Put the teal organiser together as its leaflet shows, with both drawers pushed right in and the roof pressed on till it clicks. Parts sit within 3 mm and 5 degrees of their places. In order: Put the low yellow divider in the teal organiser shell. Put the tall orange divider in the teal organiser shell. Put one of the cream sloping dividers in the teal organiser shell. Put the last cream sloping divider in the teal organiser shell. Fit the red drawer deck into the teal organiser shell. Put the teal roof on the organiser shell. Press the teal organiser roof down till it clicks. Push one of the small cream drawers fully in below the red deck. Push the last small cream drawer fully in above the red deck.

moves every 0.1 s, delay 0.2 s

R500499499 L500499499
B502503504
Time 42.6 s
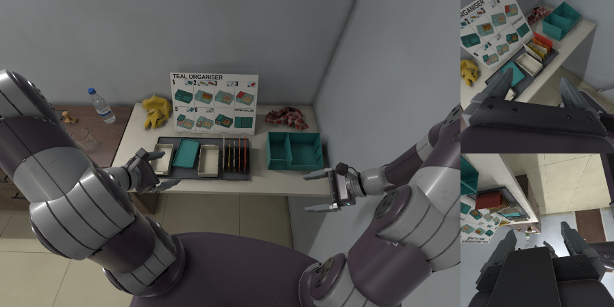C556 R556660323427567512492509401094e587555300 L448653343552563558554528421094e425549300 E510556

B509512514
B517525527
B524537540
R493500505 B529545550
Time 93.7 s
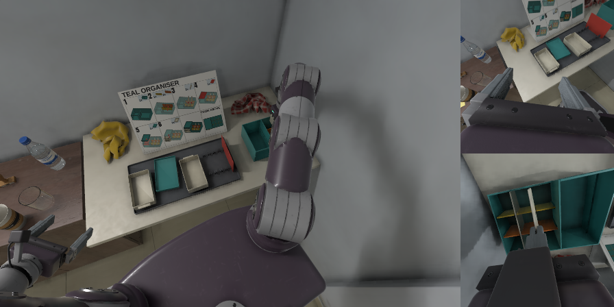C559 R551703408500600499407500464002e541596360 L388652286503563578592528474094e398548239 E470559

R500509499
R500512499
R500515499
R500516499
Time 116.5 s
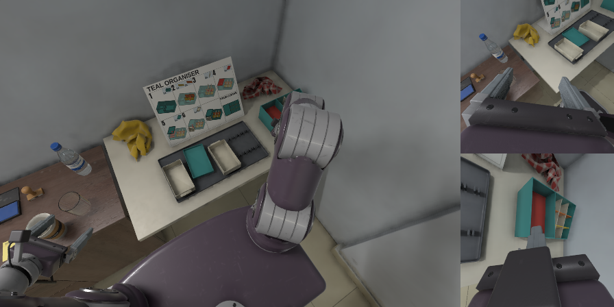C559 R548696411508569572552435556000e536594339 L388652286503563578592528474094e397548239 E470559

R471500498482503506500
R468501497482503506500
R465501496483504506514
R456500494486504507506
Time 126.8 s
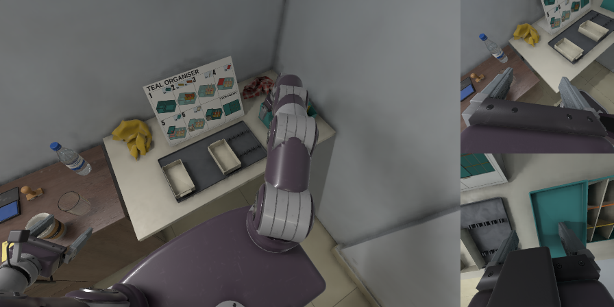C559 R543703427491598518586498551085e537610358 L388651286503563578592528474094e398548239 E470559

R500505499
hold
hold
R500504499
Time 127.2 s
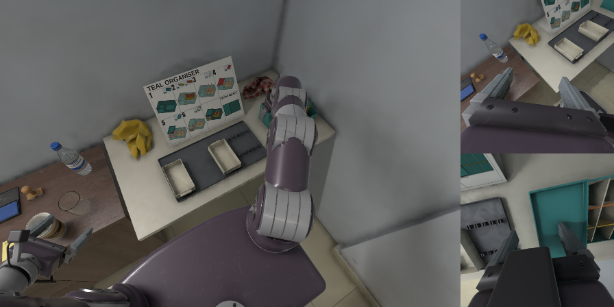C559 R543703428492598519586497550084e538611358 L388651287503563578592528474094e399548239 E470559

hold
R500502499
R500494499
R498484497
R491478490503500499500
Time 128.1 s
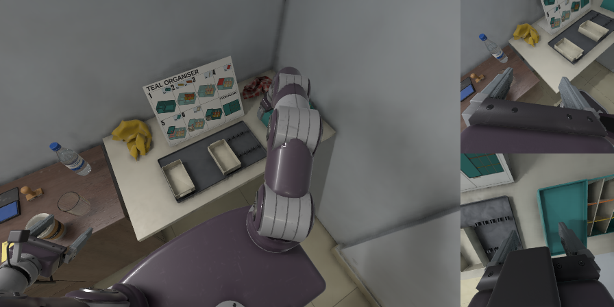C559 R537696420497596526586489549085e532594353 L388651286503563578592528474094e398548238 E470559

R463502460504500499503
R464504460502500501500
R463504460500499502492
R462505460500499504500
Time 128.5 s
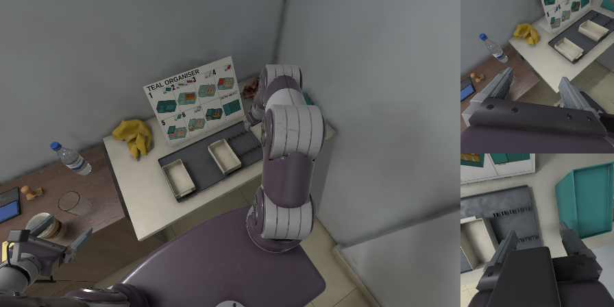C559 R522697403500594534586483548088e523584345 L388651286503563578592528474094e399548239 E470559

R461505459499499504500e478489495 Le501500500
R461506459499499504500e476492496
R461506459499499504495e475496491
R461506459498499505500e475498489 Le500500500
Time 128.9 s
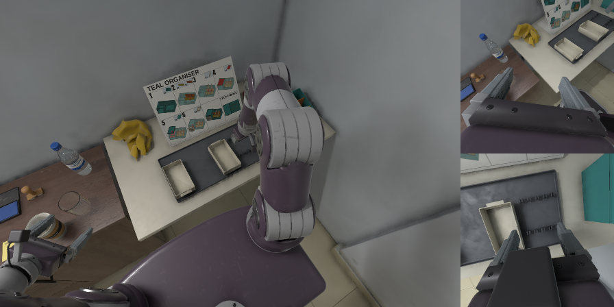C559 R507699387495594534586487549080e514580342 L388652286503563578592528474094e399549239 E470559

R461506459498499505497
R462507459497499506500
R462507459497499506500
R462507459497499505500
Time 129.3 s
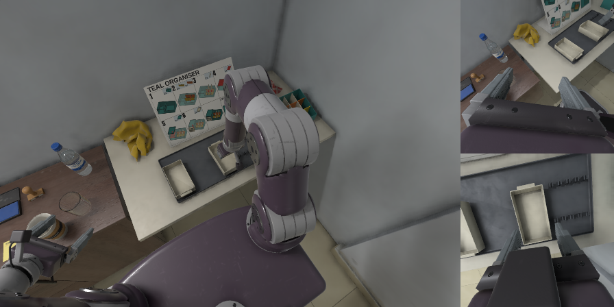C559 R491702369489594532587493550072e503580336 L388653286503563578593528474094e399549239 E470559

R462507459497499504496
R463508459497499504500
R463508459
R463509459498499502500
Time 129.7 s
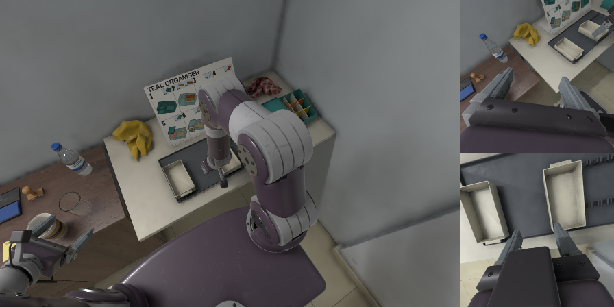C559 R476705352484595528586500550068e491582329 L388653286503563578593528474094e399549239 E470559

R464509460
R466509463
R470508467500500500503
R477507474
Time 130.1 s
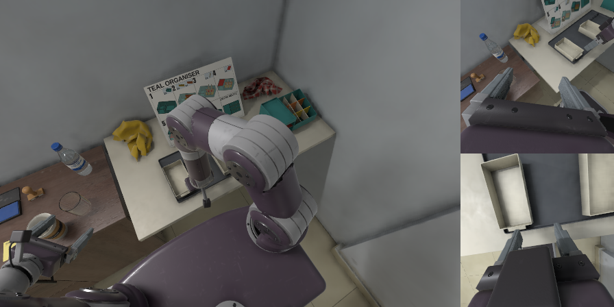C559 R462709336483595527586501551068e476585317 L388653286503563578593528474094e399549239 E470559

R483505482500499500496
R491503491
hold
hold
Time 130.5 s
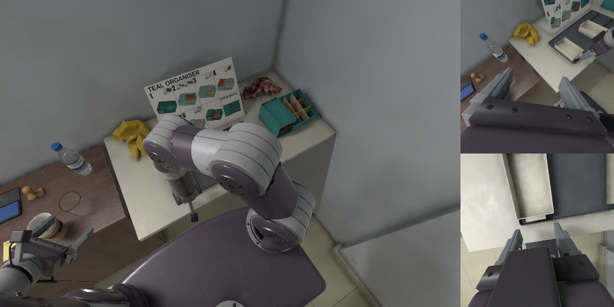C559 R455712328484595528586499551067e469588309 L388653287503563578593528474094e399549239 E470559

hold
R500499499
hold
hold
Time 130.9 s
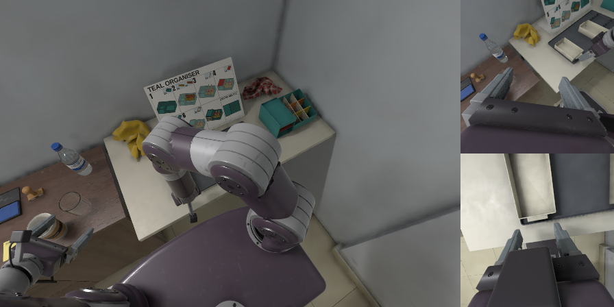C559 R454712328484595528586500551067e469588309 L388653286503563578593528474094e399549239 E470559

hold
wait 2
R502499501
R503499501
hold
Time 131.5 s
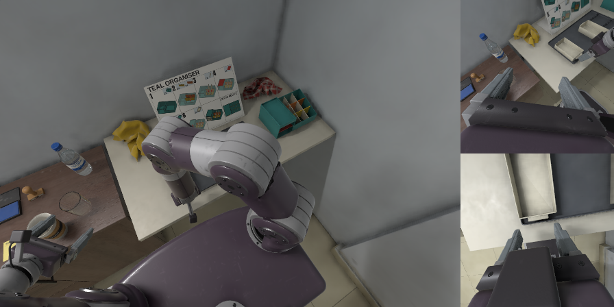C559 R454712328484595528586500551067e469587309 L388653286503563578593528474094e399549239 E470559

hold
hold
R499507503500501500500
R498515507
R498519507
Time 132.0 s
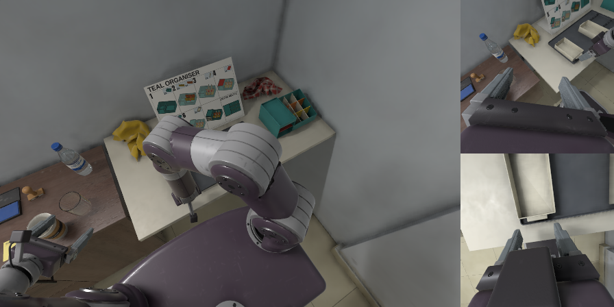C559 R454712328484595528586500551067e469589310 L388653286503563578593528474094e399549239 E470559

R498519506
R499517504500500500500
R499514503
R500507501
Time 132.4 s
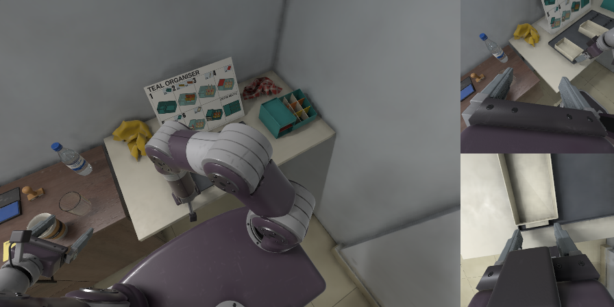C559 R453720331484595528586499550067e468597312 L388653286503563578593528474094e399549239 E470559

R501502500
hold
R502499499500500500460
R502499500500500500460
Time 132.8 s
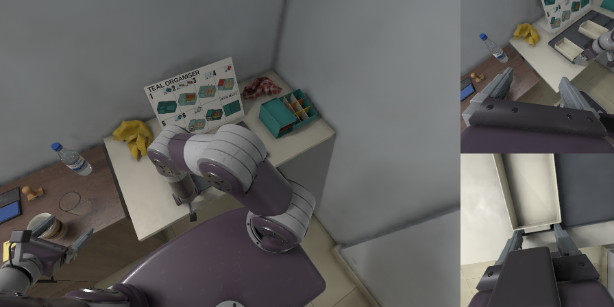C559 R453723332484595528586499550067e468599313 L388653286503563578593528474094e399549239 E470559

R501499500500500500460
R501499500500500500490
R501499499500500500490
R501500499500500500490
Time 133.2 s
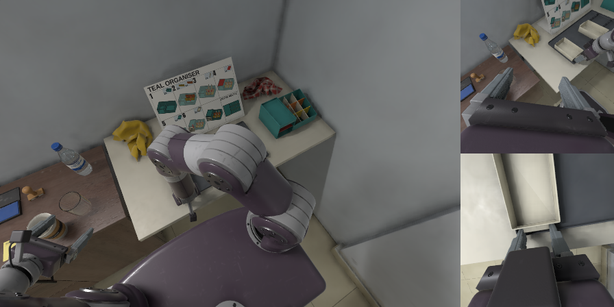C559 R453723332485595528586499550049e467599313 L388653286503563578593528474094e399549239 E470559

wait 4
R501489500
R503479500
R509474502
R520475504
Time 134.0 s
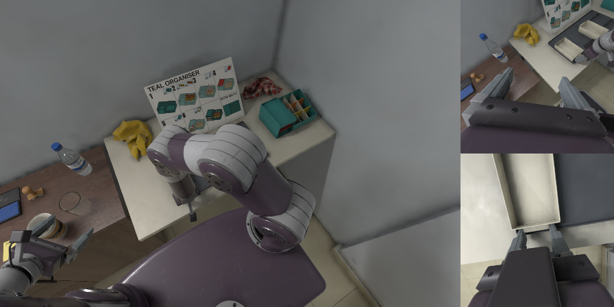C559 R453720332485595528586499550049e468595312 L388653286503563578593528474094e399549239 E470559

R535479508500501500500
R549486512501502500500
R556491514501503500500
R558494514
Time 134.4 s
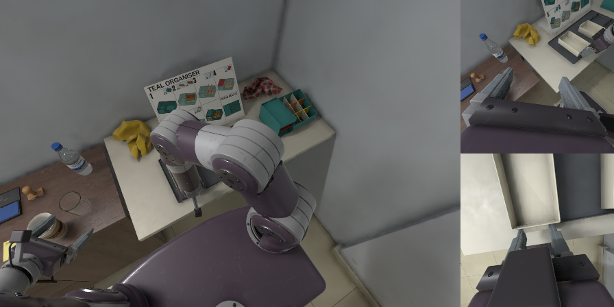C559 R463711334484595527586500550049e478586318 L388653287503563578593528474094e399549239 E470559

R558496513501503499500
R558497512
R558498512501503499500
R559499512
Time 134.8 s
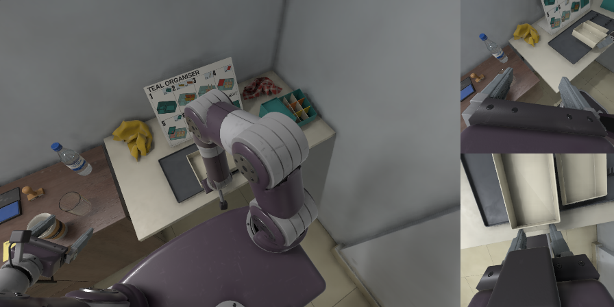C559 R486709340485595528588500547049e495584329 L388653286503563578593528474094e399549239 E470559

R559500513500503499500
R558501513
R558501513501503499500
R558501513
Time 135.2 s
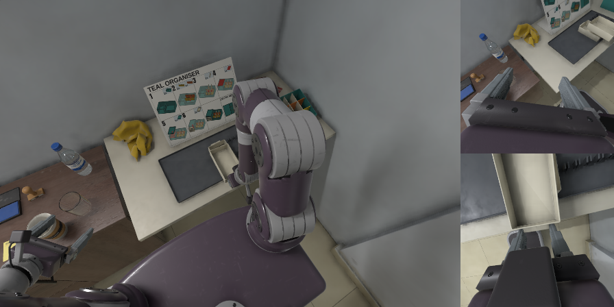C559 R509709345485595528589501545049e521585337 L388652286503563578592528474094e399549239 E470559

R558502513500503498500
R558503514
R557504515500502499500
R557505515501503499500
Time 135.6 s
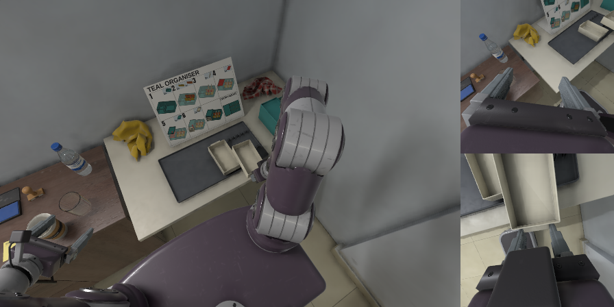C559 R532710351486595529590500543049e544585336 L388652286503563578592528474094e398549239 E470559

R557506516
R556507518500502499500
R555508519500503499500
R554509520
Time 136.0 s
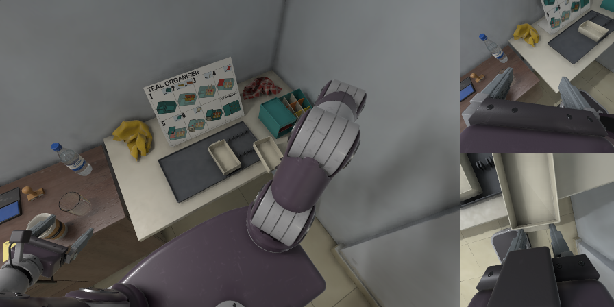C559 R555712357487595529591500540049e562589336 L388652286503563578592528474094e398549239 E470559

R550510521500502499500
R544511521500502499500
R534509517501502499500
R524506512
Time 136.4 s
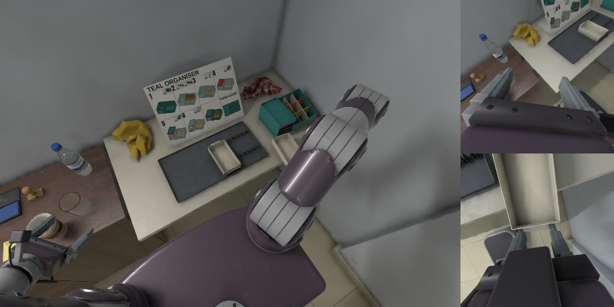C559 R576717366488595529593500538049e574595338 L388652286503563578592528474094e398549239 E470559

R513502506
R505500502
hold
hold
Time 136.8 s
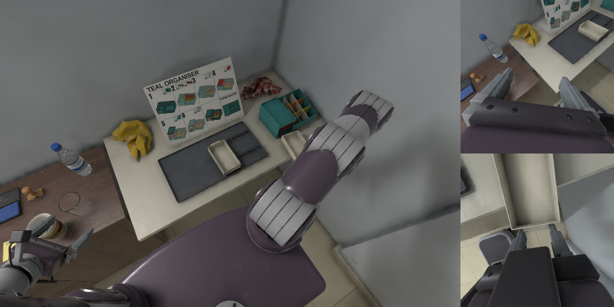C559 R584720370489595530593500537049e577598338 L388652286503563578592528474094e398549239 E470559

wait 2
R499498500
R498498500
hold
R499499499
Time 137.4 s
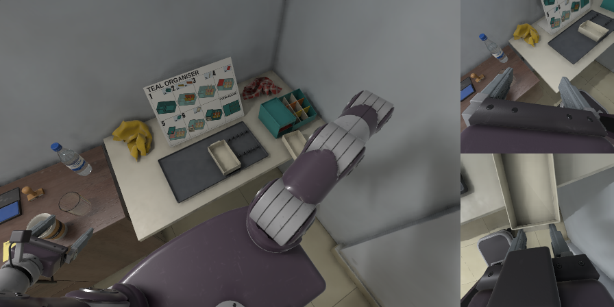C559 R584720371489595530593499537049e577598338 L388652286503563578592528474094e398549239 E470559

hold
hold
R497500505
R494501509500500501500
R494502509
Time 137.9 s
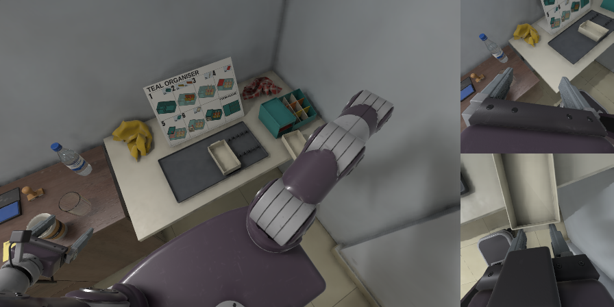C559 R584720371489595530593499537049e576598339 L388652286503563578592528474094e398549239 E470559

R496503508
R496504506
R496504505500499500500
R496503503
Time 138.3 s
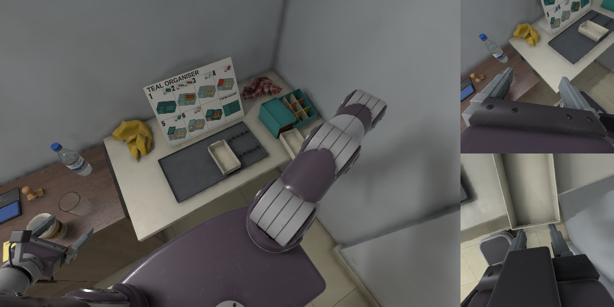C559 R581722375488595529593500537049e575600341 L388652286503563578592528474094e398549239 E470559

R496503502500500500500
R495501501
R494500500
R496499503500498500500
